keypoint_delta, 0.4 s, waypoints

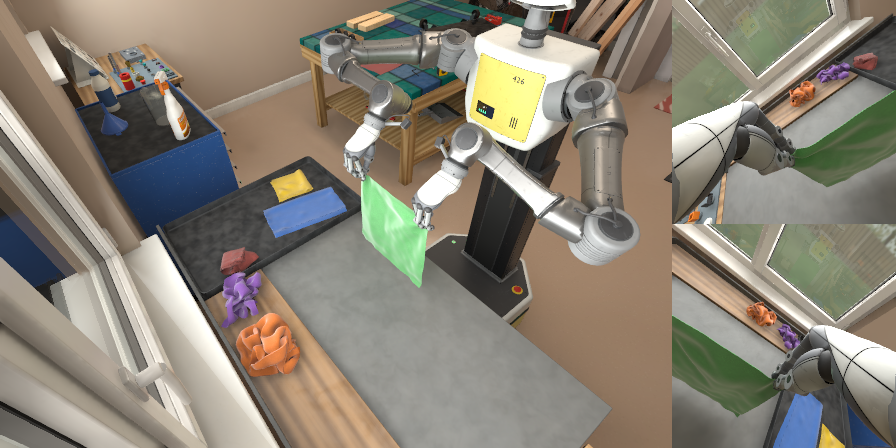R 26 738 917, 0 100 0, -80 0 -60, 0, tips 17 44 136, 26 53 135, 6 51 135, -11 52 131. L 179 737 713, 0 100 0, 80 0 60, 0, tips 17 -43 135, 26 -54 136, 7 -54 136, -11 -51 132. Base. Camera 1061, -5 72 70, 100 7 0

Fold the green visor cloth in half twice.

R513506511517498513517501513t503525490i496488495m500494497 L515508509517496513517500513t503476490i495514494m499506496 B500500500
